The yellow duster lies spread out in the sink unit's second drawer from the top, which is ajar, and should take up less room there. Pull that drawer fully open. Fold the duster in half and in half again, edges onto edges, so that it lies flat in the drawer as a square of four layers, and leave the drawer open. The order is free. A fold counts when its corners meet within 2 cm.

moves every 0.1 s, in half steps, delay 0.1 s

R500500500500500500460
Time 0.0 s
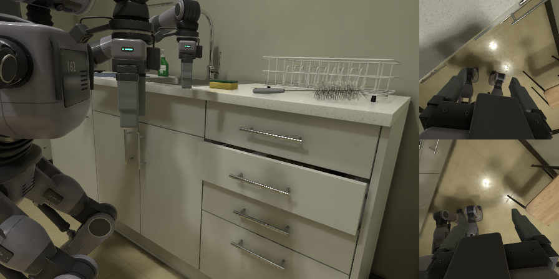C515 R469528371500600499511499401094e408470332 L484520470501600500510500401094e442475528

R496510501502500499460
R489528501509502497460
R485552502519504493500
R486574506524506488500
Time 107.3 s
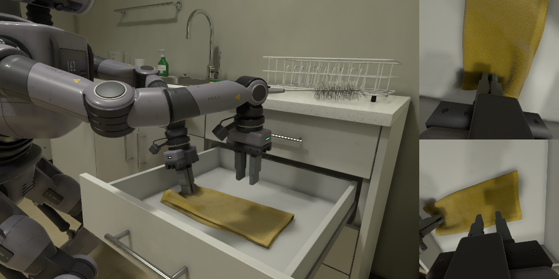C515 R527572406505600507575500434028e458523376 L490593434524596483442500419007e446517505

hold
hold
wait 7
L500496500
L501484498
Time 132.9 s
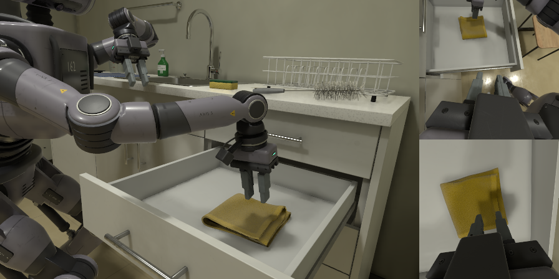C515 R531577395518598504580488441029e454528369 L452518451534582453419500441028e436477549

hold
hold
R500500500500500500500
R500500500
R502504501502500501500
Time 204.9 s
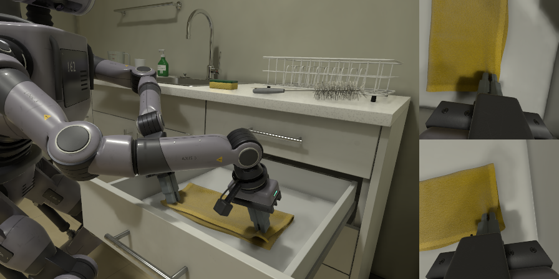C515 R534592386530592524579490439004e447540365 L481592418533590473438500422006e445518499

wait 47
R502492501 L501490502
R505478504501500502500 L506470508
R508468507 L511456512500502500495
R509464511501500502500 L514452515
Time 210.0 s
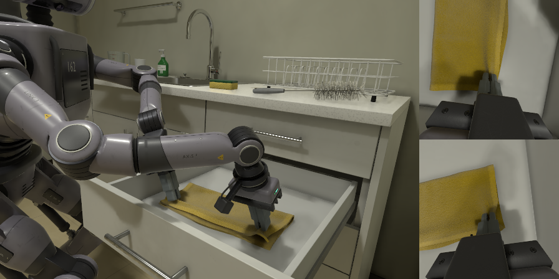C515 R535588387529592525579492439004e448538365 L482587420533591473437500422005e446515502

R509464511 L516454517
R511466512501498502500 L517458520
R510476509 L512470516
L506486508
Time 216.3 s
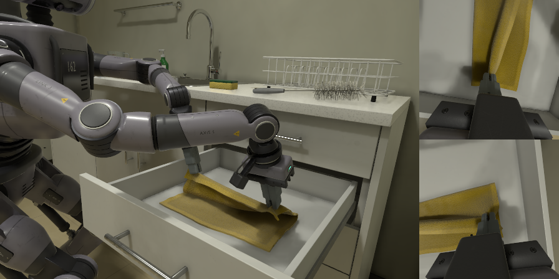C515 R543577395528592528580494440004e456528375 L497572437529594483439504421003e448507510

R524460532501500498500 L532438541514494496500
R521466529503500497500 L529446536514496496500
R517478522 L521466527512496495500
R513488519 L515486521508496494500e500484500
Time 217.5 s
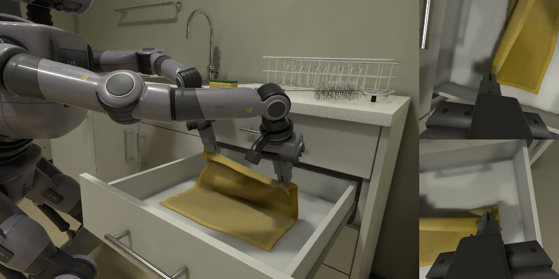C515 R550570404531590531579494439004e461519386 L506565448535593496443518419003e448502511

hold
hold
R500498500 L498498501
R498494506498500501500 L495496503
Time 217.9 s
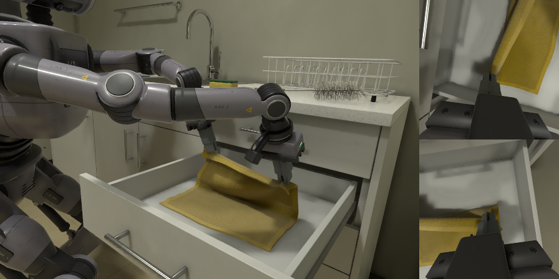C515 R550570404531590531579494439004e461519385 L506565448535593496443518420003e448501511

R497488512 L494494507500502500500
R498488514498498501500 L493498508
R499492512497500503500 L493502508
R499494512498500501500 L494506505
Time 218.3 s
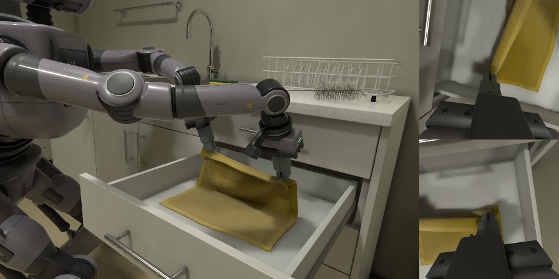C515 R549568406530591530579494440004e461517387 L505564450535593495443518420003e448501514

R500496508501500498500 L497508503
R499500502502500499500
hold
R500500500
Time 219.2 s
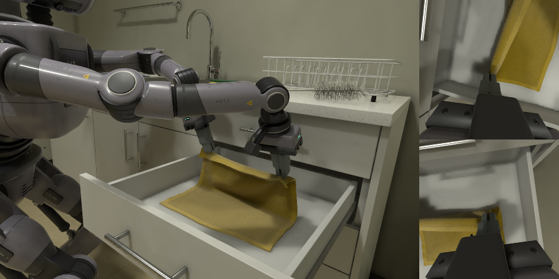C515 R549568407530590530579494439004e461518387 L504566450535593495443518420003e448501514

R487504480498500501500 L487512480499500502500
R481510472 L481518472497500503500
R479512471 L478524469493502504500
R477520466 L477528466491504503500
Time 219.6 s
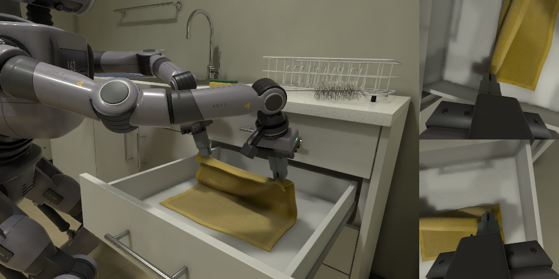C515 R545570401530591529579493439004e459524379 L500570444533594492441513420003e448504512

R477528464 L473530465488504505500
R479534465499500502500 L475528464486504504500
R480536467497500503500 L477530466486504504500
R482538468495500503500 L479528467489504503500
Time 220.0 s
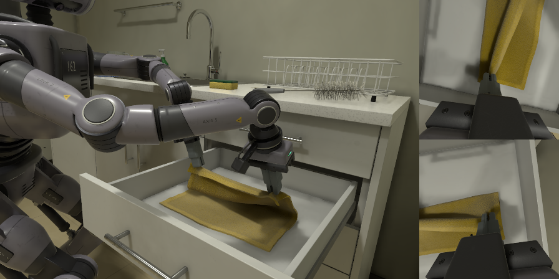C515 R541576395529592528579494439004e454531372 L495575437530594483439505421003e448509511

R483536472494502500500 L482526470489504503500
R486528475 L485522475491504503500e497512495
R489524480 L487518481493504504500
R495514488 L493510490
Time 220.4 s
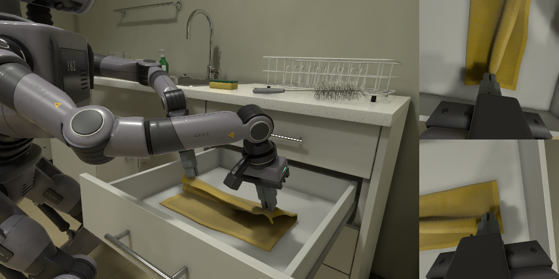C515 R538582390529592525579492439004e451534368 L492580432527593476437498423003e448512509

hold
L500498500499500502500
hold
L500500500
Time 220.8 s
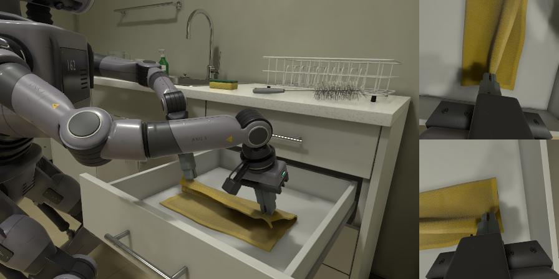C515 R538583389529592525579492439004e451535368 L491581431526593475437497423003e447513509

hold
hold
R496508493 L491506487496500501500
R492516485498500499500 L483512474493502502500
R491524483499500498500 L481514472491504503500
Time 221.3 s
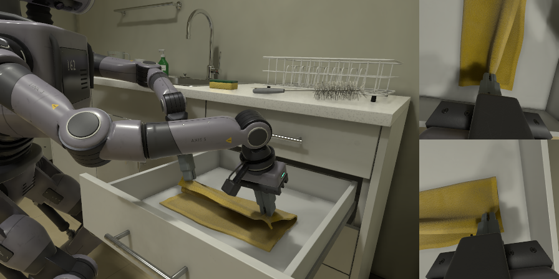C515 R536585387529592525579492439004e450536367 L489582428525593472436494423003e447514508

R492522485499500496500 L486514475489504503500
R495522488499502498500 L490518485
R498518493 L493518490496502499500
R499516498 L495518494
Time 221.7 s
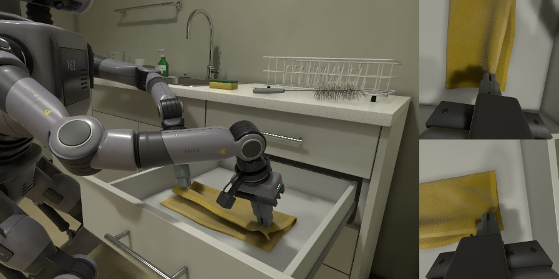C515 R535589385530592524578490439004e448538365 L487585425524592468435490425003e447517508

R501512498 L497516497
R501506498
R500502500 L500502500
hold
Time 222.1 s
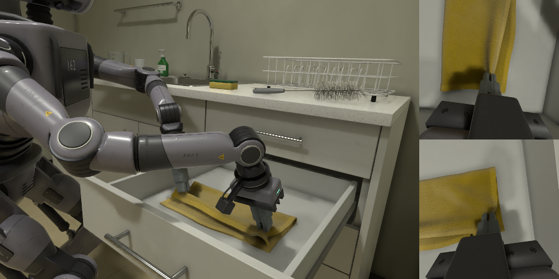C515 R535591385530592524578490439004e448539365 L487587424524591467435490425003e446519507

hold
R500500500500500500522 L500500500500500500528
hold
hold
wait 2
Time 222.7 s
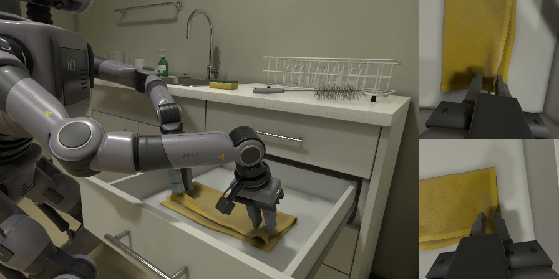C515 R535591385530592524578490439026e448539365 L487587424524591468435491425031e446519507

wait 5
R500498500 L500498500
R500482500 L501482498502498501500
R500466500 L501464498502498499500
R501456502 L501452496506496495500
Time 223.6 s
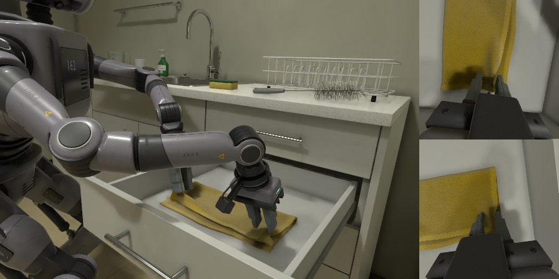C515 R535588385530592524578490439026e448538364 L487585424524592468435491424031e447516507

R501456502 L502452499509496492500e504458487
R501462502 L503458497509496492500
R501474502 L502470499507496496500
R501488502 L502484499
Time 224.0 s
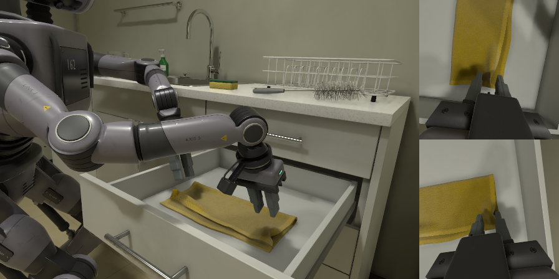C515 R536580386531592524578490439026e449535364 L487576424530592474437498422031e447509505

hold
L500500500501500498500
hold
hold
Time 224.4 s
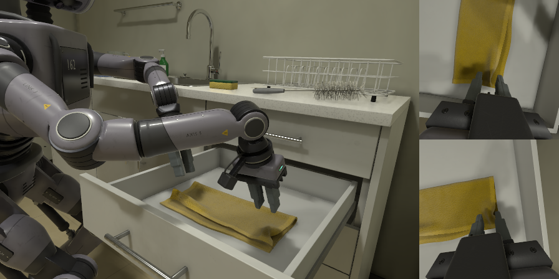C515 R536579386530592524578490439026e449535364 L488574424530592476438500422031e447509504

hold
hold
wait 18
R495514503498498508474 L491480502498502499512
R492528506496496513500 L482458505497504497500
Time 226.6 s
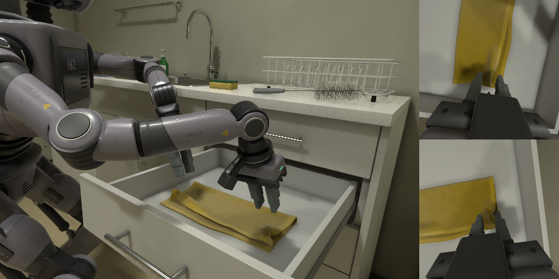C515 R535581386527593523579492440026e449535365 L486571424531592474437499422031e447508505

R491534508494496513500 L474440511495504494500
R490536505495498511500 L465430513496506493500
R496534501496498507500 L461428518496508493500
R501530496498498506500 L458432523495508494500e499454552
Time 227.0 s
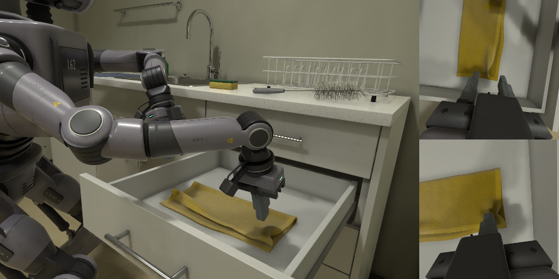C515 R534588387520596521581496441000e452534369 L479557427534589470433500426043e448499514

R506524493499500504500 L457434527493508494500e497456553
R511520491 L454434530493508494500e494458550
R512518489 L455440533495510496500e491464553
R512516487 L456440537497510497500
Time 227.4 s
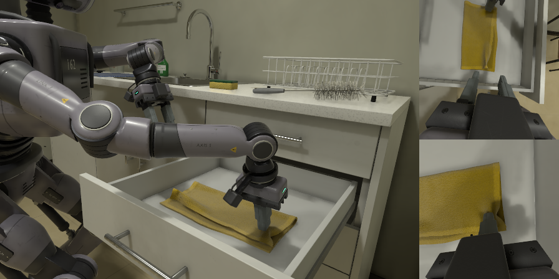C515 R536593385518596521581497441000e454532374 L469543434535586464428500430043e447490525

R510512486 L455440539497510497500
R508508486 L455442541495510496500
R506504485 L457444541495512496500
R508502481 L457444541497512497500
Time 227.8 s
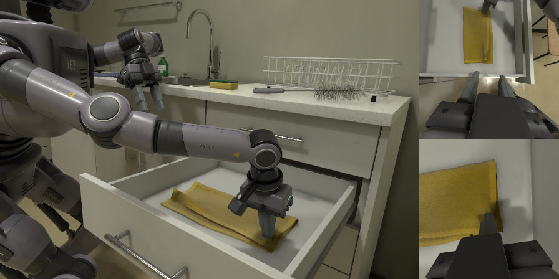C515 R537594381518596521581497441000e457528377 L460531443535584458423500436043e443485538

R506500481e519460528 L457446540497510497500
R503498484e518454532 L461450534497508497500
R501494488e508472515 L472464525499506498500
R502490494e497502489 L483478516498504499500
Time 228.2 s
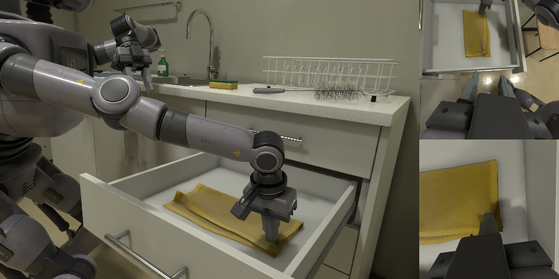C515 R538593379519596521581497441000e460520383 L452522450534582454420500440043e439481547

R503482497501500498500e481538457 L491490508
R494478507501500498500e470554439
R489476509501500498500e471544450
R487472515499502496500
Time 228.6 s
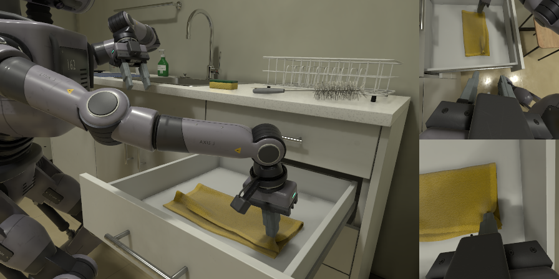C515 R537589379520596521581496441000e455529373 L452521451534582454420500441043e438480549

R483462524495502494500
R474462532491502495500
R470470537489504495500
R474482532492504493500
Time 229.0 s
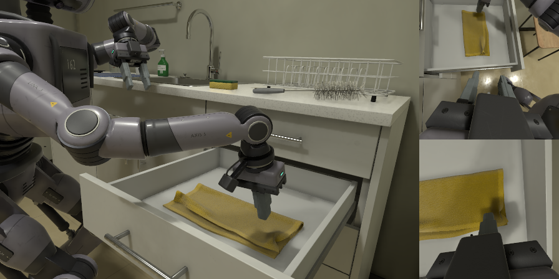C515 R533582386524596515579489440000e449535365 L452521451534582454420500441043e438480549

R486490519
hold
hold
hold
R500500500
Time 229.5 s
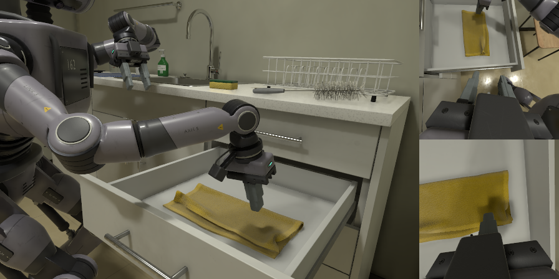C515 R531581388526596513578487439000e448537364 L452521450534582454420500441043e438480548

R502502499
R519510487494500500500
R541520473487502500500
R554534466488502499500
R551544467493502496500
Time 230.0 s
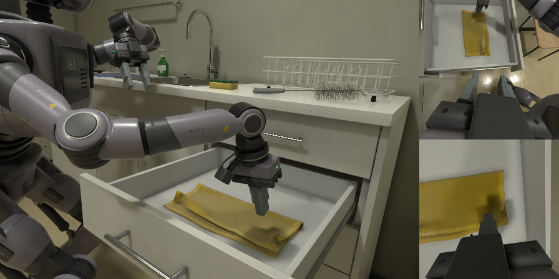C515 R536584384526596508578484440000e453533370 L452521451534582454420500441043e438480548

R535546475
R515538486
R504528493
R502520494
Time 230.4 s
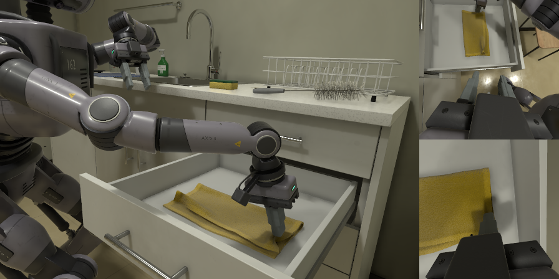C515 R542593379527596505578482440000e456530377 L452521450534582454420500441043e438480548

hold
hold
R500490500
R498476499
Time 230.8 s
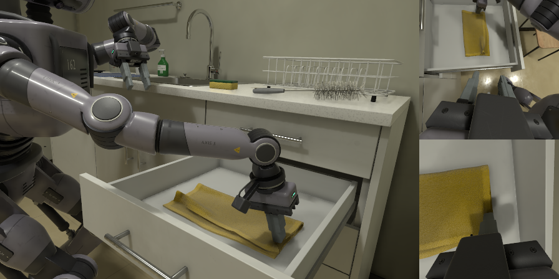C515 R542594379527596505577481440000e456530377 L452521451534582454420500441043e438480549

R482462511496500507500
R459458527492502514500
R434466541488502519500
R415480548485500523500
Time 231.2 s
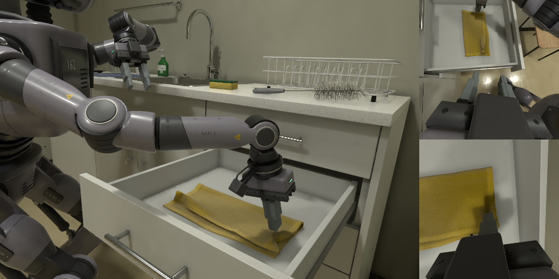C515 R537586383521598501578484440000e453532372 L452521451534582454420500441043e438480549

R409492553487502521500
R410500557495504517500
R413506562499502510500
R414512564
